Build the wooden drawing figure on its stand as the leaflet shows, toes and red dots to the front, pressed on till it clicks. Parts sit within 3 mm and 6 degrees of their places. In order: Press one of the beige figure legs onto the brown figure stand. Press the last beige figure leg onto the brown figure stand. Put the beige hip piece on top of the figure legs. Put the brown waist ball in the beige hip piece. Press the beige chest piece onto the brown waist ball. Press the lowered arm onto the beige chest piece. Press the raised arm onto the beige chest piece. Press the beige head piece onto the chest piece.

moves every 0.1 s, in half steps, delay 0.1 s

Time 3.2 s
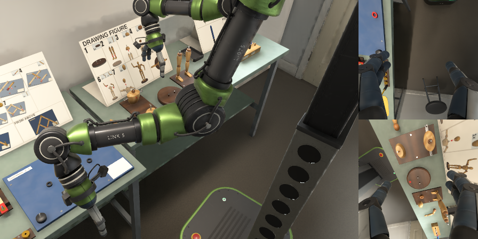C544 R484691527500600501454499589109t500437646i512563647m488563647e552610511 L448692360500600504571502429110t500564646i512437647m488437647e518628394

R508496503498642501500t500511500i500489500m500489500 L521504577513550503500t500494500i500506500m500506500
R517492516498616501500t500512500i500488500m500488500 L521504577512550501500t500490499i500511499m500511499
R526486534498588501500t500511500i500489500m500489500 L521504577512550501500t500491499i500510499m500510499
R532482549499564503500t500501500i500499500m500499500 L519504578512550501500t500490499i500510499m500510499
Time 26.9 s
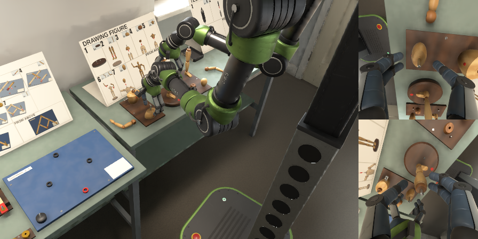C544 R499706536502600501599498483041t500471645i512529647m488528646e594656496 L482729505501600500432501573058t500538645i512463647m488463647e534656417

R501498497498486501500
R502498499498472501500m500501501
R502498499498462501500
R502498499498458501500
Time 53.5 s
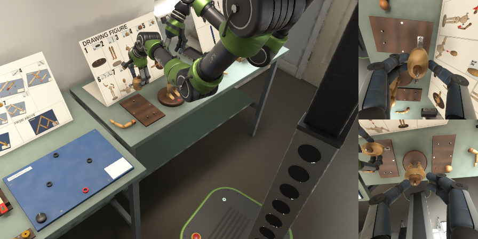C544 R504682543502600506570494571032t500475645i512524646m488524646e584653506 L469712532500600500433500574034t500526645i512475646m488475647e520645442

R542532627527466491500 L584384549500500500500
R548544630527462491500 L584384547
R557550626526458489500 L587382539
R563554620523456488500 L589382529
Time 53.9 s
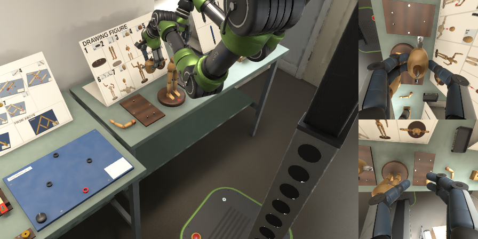C544 R511687564504598520556481581032t500475645i512524646m488524646e582652511 L482694540499600500433500574034t500526645i512475646m488475647e525645445

R571558612519452488500 L592384514
R575564603513450486500 L595388492
R580568592509450487500 L587414478
R582572582505448488500 L571456473
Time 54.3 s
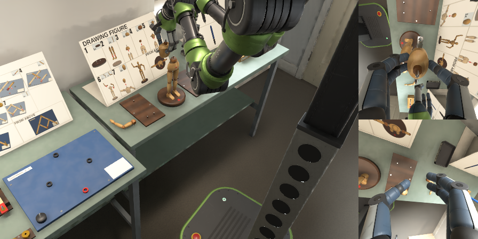C544 R520696580504595530535471589032t500475645i512524646m488524646e583650516 L494677542499600500433499574033t500526645i512475646m488475647e529644448

R586576568499448489500 L546490476
R587580557495448491500 L525504483
R589582542491450491500
R591582532487450493500
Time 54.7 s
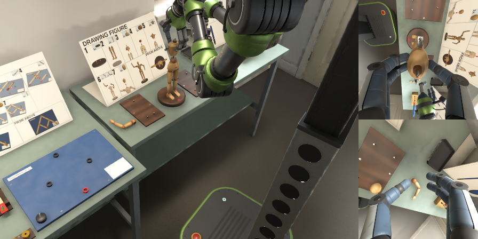C544 R535710594500595531504469595032t500475645i512524646m488524646e585649521 L504673539499600500433500574033t500526645i512475646m488475647e533646446

R590582522484450495500
R591582512482450496500
R581580506480456497500
R566576502483466497500
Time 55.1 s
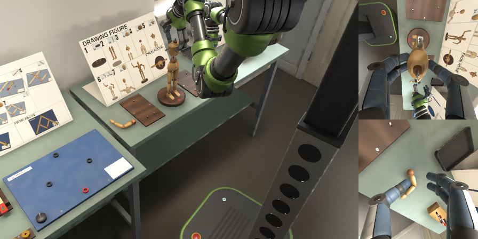C544 R550723597496598522477478595032t500475645i512524646m488524646e588648526 L504673539500600500433500574033t500526645i512475646m488475647e533646446

R543558501488476499500 L499498498
R524536499
hold
hold
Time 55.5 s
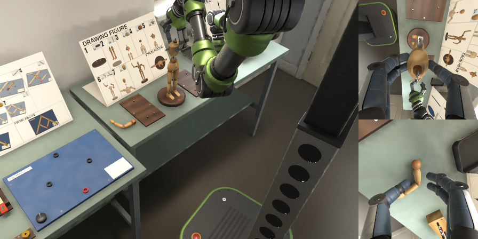C544 R556733598494599514464484592032t500475645i512524646m488524646e588646532 L504673539500600500433500574033t500526645i512475646m488475647e533646446

hold
hold
L501504497499500498500
R501498497 L499508498498500496500
L499514498
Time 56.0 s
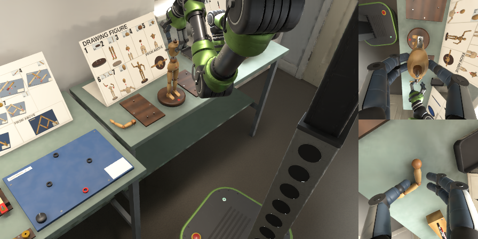C544 R557733598494599514464484592032t500475645i512524646m488524646e588646532 L504673539500600500433500574033t500526645i512475646m488475647e533646446

L499514498
hold
L500504496
hold
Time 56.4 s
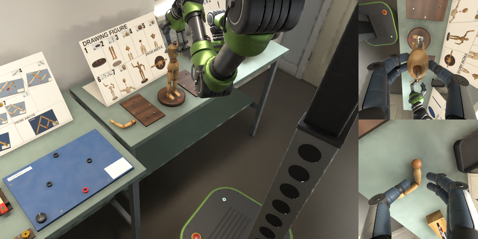C544 R557733598494599514464484592032t500475645i512524646m488524646e588646532 L504675539501600499433502574033t500526645i512475646m488475647e532646446

hold
hold
R498512501494500496500 L501504497
R496526505487500493500 L501508497
R494534505487500491500 L501512497
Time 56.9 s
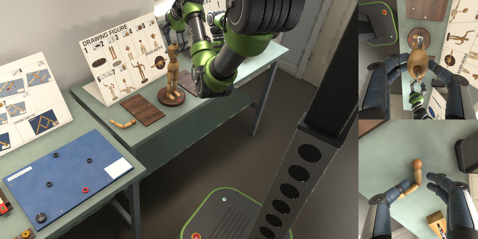C544 R557734598495599513464486592032t500475645i512524646m488524646e588645533 L504676539501600499433502574033t500526645i512475646m488475647e532646446

R497534504490500494500t500503500i500496500m500496500 L499514498
R499524498494500496500t500504500i500495500m500495500
R501514497
Rt500504500i500495500m500495500 L502498495
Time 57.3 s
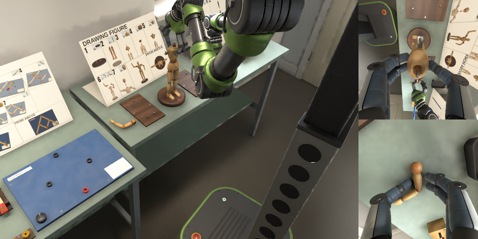C544 R556740599498600507463493593026t500478645i512521646m488521646e582636544 L503677539501600499433502574033t500526645i512475646m488475646e533646445

Ri500495500m500495500 L503494496
R501502497t500503501i500495500m500495500 L501494497
Rt500503501i500495500m500495500 L500494500
Rt500503501i500495500m500495500
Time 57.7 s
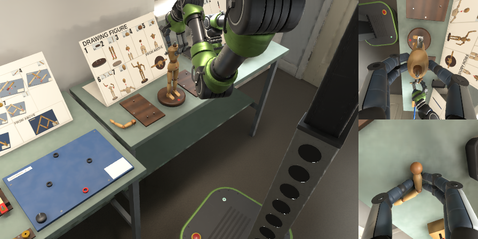C544 R556740599498600506463494593018t500481645i512516647m488516646e581633548 L504677539501600499433502574033t500526645i512475646m488475646e533646445

Rt500504500i500495500m500495500
Rt500500501i500499500m500495500
Rt500501500i500499500m500499500
Rt500507498i500494498m500496498
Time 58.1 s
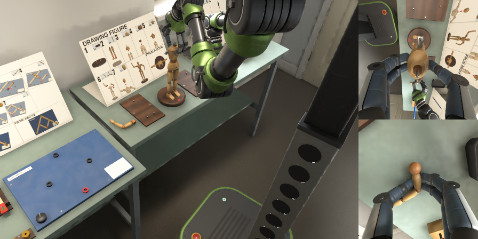C544 R556739599498600506463494593014t500482646i512513647m488512647e581633548 L504677539501600499433502574033t500526645i512475646m488475646e533646445

Rt500514494i500489495m500491495
R501492497t500519492i500485494m500487494 Lt500491498i500507498m500508498
R500468496505500502500i500486494 L501502497t500500499i500501500m500501500
R494448488512502505500t500517493 Lt500501500i500498500m500498500
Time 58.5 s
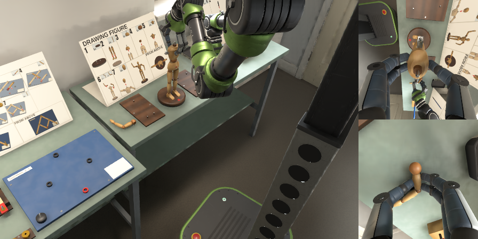C544 R556740599498600506463493593010t500484645i512512647m488511646e581633547 L504677539501600499433502574034t500526645i512475646m488475647e533646445

R488440472522502509500t500516493i500485494 L502502495500500500500t500502500i500497500m500497500
R482442460531502513500 L502494495t500503500i500496500m500496500
R477448451539500516500 L500472496t500507500i500493500m500492500
R473452447543500518500 L496452493500498500500t500505500i500495500m500495500
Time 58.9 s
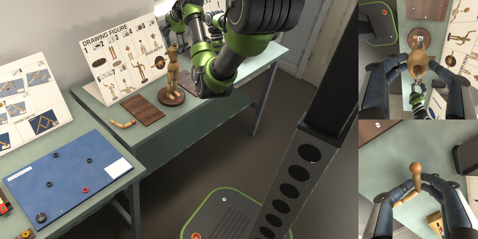C544 R554732597495599515465484592010t500484644i512512647m488511646e588646531 L504677539501600499433502574040t500529645i512472646m488472647e533646445

R470456446545502522500 L481462476500488500500
R470456446546502524500 L464492456503474501500t500500501i500500501m500501500
R470454446546504528500 L447536435505462502500i500501500m500501500
R470452446544504529500 L436570423505454502500t500500501i500501500
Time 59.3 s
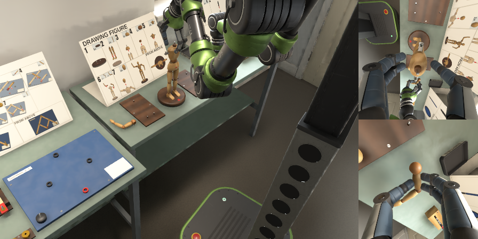C544 R549725590485591538468459586010t500484644i512512647m488511646e596655509 L501672536501600499429502570049t500534645i512467647m488467647e532646445

R467450445541504533500 L431592414505450502500t500496499i500503499m500503499
R468448447540504534500 L429600413505448502500t500499500i500501500m500501500
R469446448539504536500 L430604415506448504500t500495499i500504500m500504500
R471442447537504537500 L430604415506448504500t500498500
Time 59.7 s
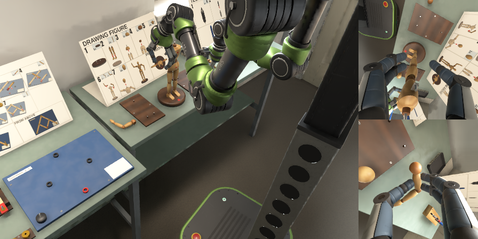C544 R544718582472576558479436574010t500484644i512512647m488511646e606658492 L491684524501600502413499549045t500531645i512469646m488469646e531651434

R471440447536504540500 L430604412506448504500t500495499i500504499m500504499
R472438449533502542500 L430604412506448504500t500498500i500502500m500502500
R470434450531502543500 L430604412506448504500t500496500i500503500m500503500
R470432450529502544500 L430604415506448504500t500499501
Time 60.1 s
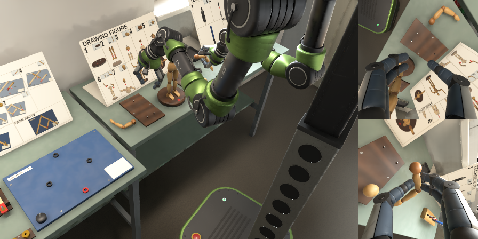C544 R538707573458554573498419558010t500484644i512512647m488511646e617657479 L478703509498600506402497519037t500527645i512473646m488473646e532654425

R468430451527502545500 L430604415506450504500t500496500i500503500m500503500
R470430450524502546500 L431602416506450504500t500499500
R471426452522502547500 L437596420506452504500t500497499i500502500m500502500
R471424452520500548500 L445582432505448502500t500501500i500500501m500501500
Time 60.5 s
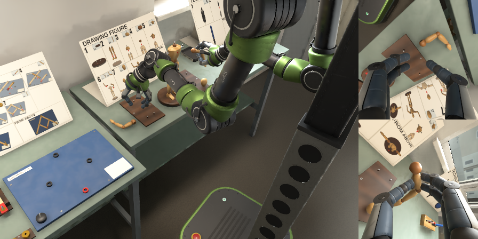C544 R533697567450534580516413547010t500484644i512512647m488511646e627654472 L468718498495600508400496495032t500525645i512476646m488476646e531655420

R469422453519500551500 L463554454505424497500
R468426451518498549500 L480528474508394494500
R460434448516498544500 L493508490508372489500
R453446443513498538500t500515494i500484493 L498500496510360488500i500500499
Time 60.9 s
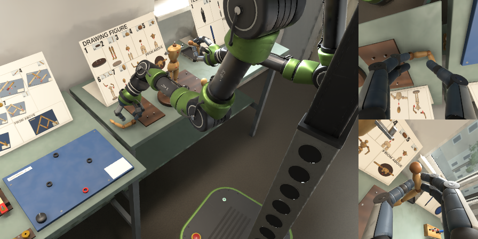C544 R527683559444509583542417537010t500484644i512512647m488511646e635651470 L461729489493599510414499450032t500525645i512476647m488477646e528654422

R451464444507498528500 L500498500509356487500
R456482448 L502496499509354487500
R468492464502498508500 L502496499508354485500
L501496497510354484500
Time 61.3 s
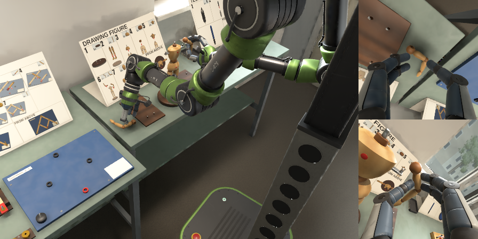C544 R521677552444498583553422534010t500484644i512512647m488511646e639651476 L460729489492599510465507406032t500525645i512476646m488477646e520650432

L501496497510356484500
L501498497511366486500
L500510500505404488500
L500522500503446492500
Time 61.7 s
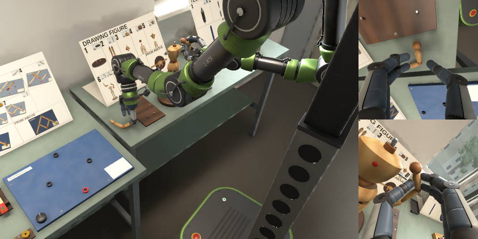C544 R519677549443497582554423534010t500484644i512512647m488511646e639651478 L460729489492599510550513414032t500525645i512476646m488477646e511645437

L500522500
L500514500
L500504500
hold
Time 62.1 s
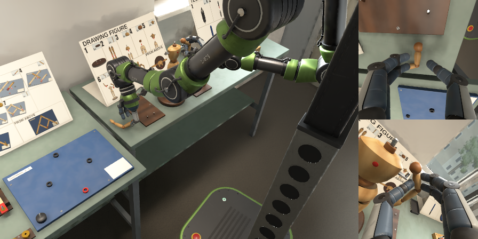C544 R519677549443497582554423534010t500484644i512512647m488511646e639651478 L460732489493599509562511423032t500525645i512476646m488477646e508643439

hold
R501502497505496497500
R501508497510494497500
R501514497
R501514497
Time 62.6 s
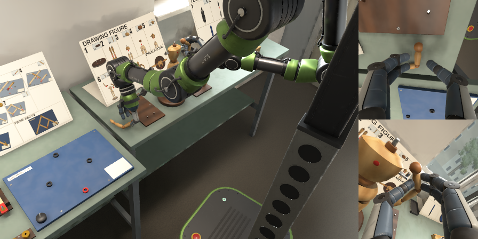C544 R519677549442496582553422534010t500484644i512512647m488511646e639651477 L460733489493599509562512423032t500525645i512476646m488477646e507643439

R501510497502498499500
hold
hold
hold
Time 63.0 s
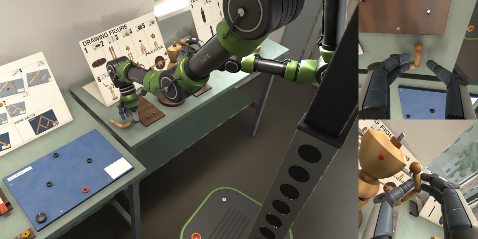C544 R518679549441494580552421532010t500484644i512512647m488511646e639652477 L460733489493599509562512423032t500525645i512476646m488477646e507643439

hold
R502504499 L500512500501500502500
R502508499 L499526503
R502512499 L497536504501498502500
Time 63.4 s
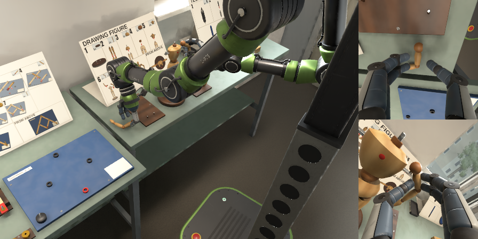C544 R518680549441494580552421533010t500484644i512512647m488511646e639652477 L460734489493599509562512423032t500525645i512476646m488477646e507643439

R499512498 L497538504t500497500i500503500m500503500
L499528503t500496500i500504500m500504500
R501504497t500514495i500483492 L500520500m500504500
R501498497 Lt500496500i500504500m500504500
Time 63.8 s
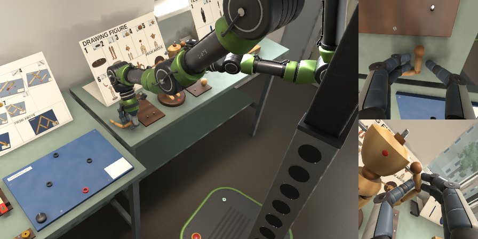C544 R518681549441494580552421532010t500485644i512513647m488511646e638652477 L459739490492599509563512423027t500523645i512478646m488479646e504639443

R501492497 L500506500503500501500t500496500i500504500m500504500
L500504500t500497501i500504501m500504501
R499492498 Lt500497501i500504501m500504501
Lt500497501i500505500m500505500
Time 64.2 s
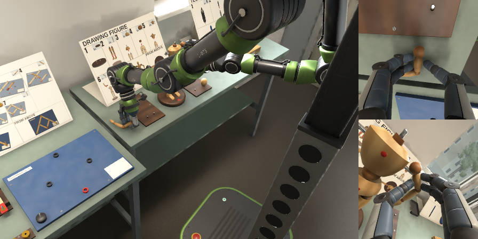C544 R518681549441494580551421533010t500484645i512512646m488510646e638652477 L460739490492599510563512423018t500518645i512482647m488483647e503638444

Lt500496501i500506500m500506500
R502498499 Lt500496501i500506500m500506500
Lt500499500i500501499m500502499
Lt500493497i500505497m500506497
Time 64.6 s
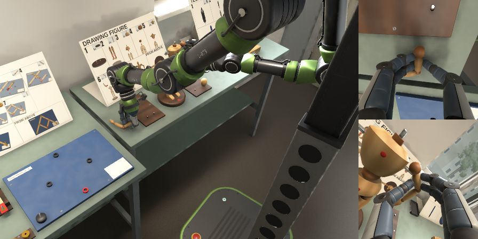C544 R518680549441494580551421533010t500484645i512512646m488510646e639652477 L459739490492599510563513423013t500517646i512487648m488487648e503638443

Lt500486494i500510495m500511495
R500500500t500507498i500492497m500494498 L500492500t500483492i500514494m500514494
R500502500t500499500i500499500m500499500 L501470502m500514494
R502502499t500499500i500501500m500501500 L507444505506500508500m500514494
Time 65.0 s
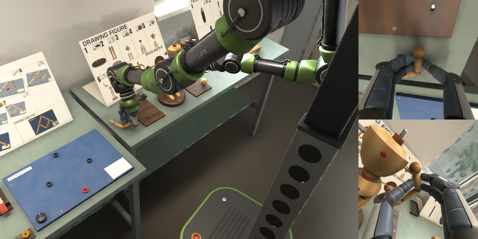C544 R518680549441494580551421533010t500484645i512512646m488510646e639652477 L459740490492599510563513423010t500515645i512487646m488488647e504639443

Rt500498500i500503500m500503500 L517426512515500517500
R510500488t500497500i500504500m500504500 L527420518524498526500
R523502470t500495500i500507500m500508500 L533420521532498531500
R535506455496502500500t500495500i500507500m500508500 L537422524533498535500
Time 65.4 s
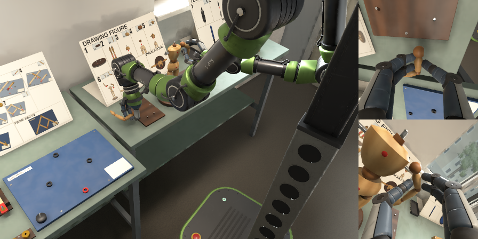C544 R519681549441494580552421533017t500480645i512515647m488514646e639652477 L461729493483597518562525425010t500514644i512487646m488488647e513647434

R543514453487508500500t500498500 L538424526536498536500
R540518464476514501500t500499500i500503500m500504500 L537426528537498537500
R532524484467520501500 L537428528537498537500
R523526502461524502500t500499500i500502500m500502500 L537428528537498537500
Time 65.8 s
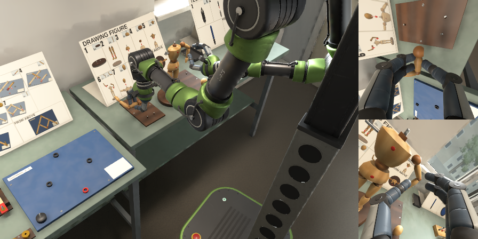C544 R525683542444501583553424537027t500477645i512521647m488521646e646649479 L467717498465587535555550433010t500514644i512487646m488488647e526654422

R517528512458526501500m500502500 L535428529537498537500
R514528515455526500500t500498500i500502499m500502500 L535430529537498537500
R514528515455526500500 L535430529536498536500
R515528517455526500500t500498500i500502500m500502500 L535430529536498536500
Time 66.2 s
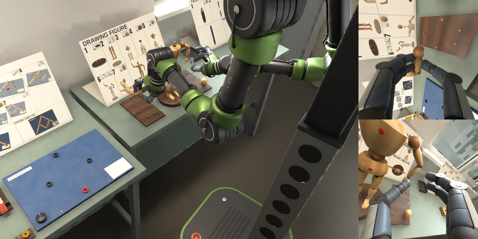C544 R528688544456520588559433545031t500475645i512523646m488523646e645649479 L472705503448569550543572445010t500514644i512487646m488488647e536657411

R515528517456526502500 L535430529537498537500
R514530518456526502500i500502500m500502500 L535430529537498537500
R514528518456526502500t500499500 L536432531537498537500
R513528520455526500500t500498500i500502500m500502500 L536432531537498537500
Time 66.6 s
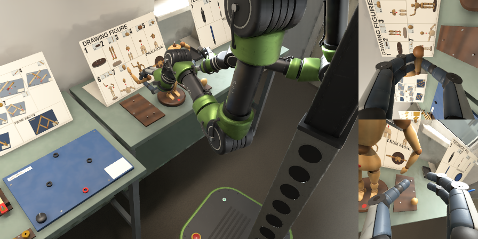C544 R531694547468541585567446551034t500474645i512525646m488525647e641651478 L477694508436547561528588462010t500514644i512487646m488488647e541658403

R514528520455524500500m500501500 L536432531537498537500
R514528520455524500500m500501500 L534430532537498537500
R514528520455526500500t500499500i500501500m500501500 L534432532537498537500
R514528520456526502500t500499500i500502500m500502500 L539436536534498536500
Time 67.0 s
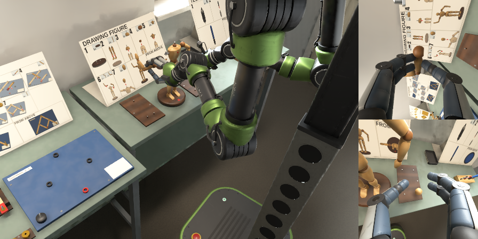C544 R533699550479561576574459553037t500472645i512526646m488526647e635653476 L481682513428520566510598481010t500514644i512487646m488488647e543658397

R514530520455526500500t500499500 L547444543532498531500
R514530522456526502500t500498500i500502500m500502500 L551456548526500525500
R515530521455526500500 L553472547518500518500
R514530522455526500500t500498500i500502500m500502500 L544488538t500486494i500514494m500515493
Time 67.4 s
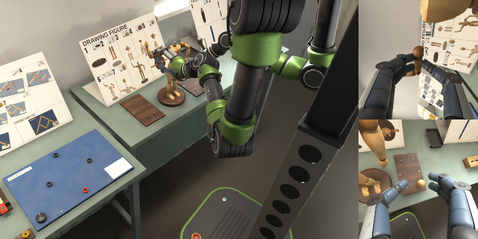C544 R535703553488576564581471551040t500471645i512528646m488528647e627655477 L487674519426499567495600495010t500514644i512487646m488488647e543658398

R515528521455526500500i500501500m500501500 L528496524
R515530521455526500500t500498500i500502500m500502500 L514498511
R515530521458526501500t500499500m500501500
R515530521458526501500t500499500i500502500m500502500
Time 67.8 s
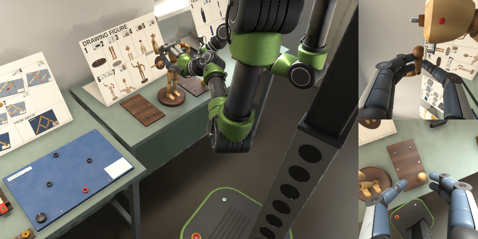C544 R538710556496591542589484543044t500469645i512530647m488530647e619656480 L493672525426493567490600500010t500514644i512487646m488488646e542658401

R515532521455526500500t500499500m500501500
R516536523455526500500t500498500m500502500
R516544523455526500500i500501500
R515554521460524500500i500501500
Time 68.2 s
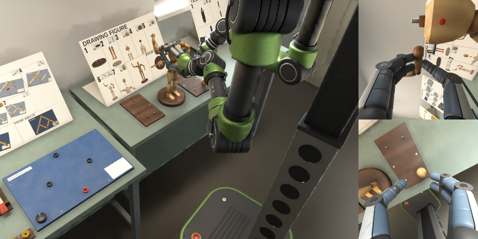C544 R540715560500598519594494533047t500467645i512531647m488531647e611658486 L493672525426493567490600500010t500514644i512487646m488488646e542658401

R513562516469520500500
R510558511478514500500
R506540504
hold
